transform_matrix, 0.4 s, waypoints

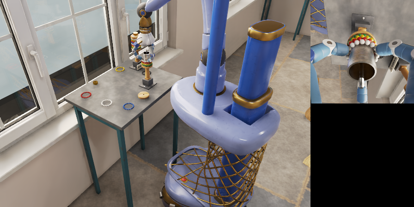R 391 126 964, 0 0 -100, 99 -16 0, 48, tips 0 -32 135, 28 16 135, -27 16 134. Base. Camera -609 891 1609, 62 -51 -60, -64 -76 -2
matrix: 0.165 0.986 -0.001 0.391 0.986 -0.165 0.001 0.126 0.001 -0.001 -1.000 0.964; gripper: 0.048; thumb: 0.000 -0.032 0.135; index: 0.028 0.016 0.135; middle: -0.027 0.016 0.134
base: 0.000 0.000 0.000

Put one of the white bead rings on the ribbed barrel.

matrix: 0.164 0.986 -0.001 0.391 0.986 -0.164 0.001 0.126 0.001 -0.001 -1.000 0.964; gripper: 0.049; thumb: 0.000 -0.033 0.136; index: 0.029 0.016 0.137; middle: -0.028 0.016 0.136
